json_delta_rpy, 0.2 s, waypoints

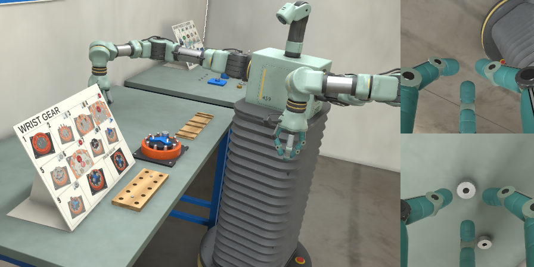R 389 -663 58, 0 0 -100, 14 -99 0, 38, tips 0 -27 147, 24 13 146, -24 14 147. L 409 165 141, 0 0 -100, -16 -99 0, 21, tips 0 18 146, 16 -9 147, -16 -9 147. Base. Camera 1569 496 676, -80 -45 -39, -52 84 11

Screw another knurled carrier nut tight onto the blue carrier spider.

{"right": {"position": {"x": -0.6, "y": 1.0, "z": -23.6}, "index": {"index_x": 0.3, "index_y": -0.4, "index_z": 0.0}, "middle": {"middle_x": -0.4, "middle_y": 0.8, "middle_z": 0.0}}, "left": {"position": {"x": -0.2, "y": 0.0, "z": 0.0}, "rotation": {"roll": -0.1, "pitch": 0.1, "yaw": 0.0}, "thumb": {"thumb_x": 0.0, "thumb_y": -0.4, "thumb_z": -0.1}, "index": {"index_x": 0.0, "index_y": 0.0, "index_z": -0.5}, "middle": {"middle_x": -0.5, "middle_y": -0.4, "middle_z": -0.2}}, "base": {"forward": 0.1, "left": -0.1, "turn_left": 0.0}}
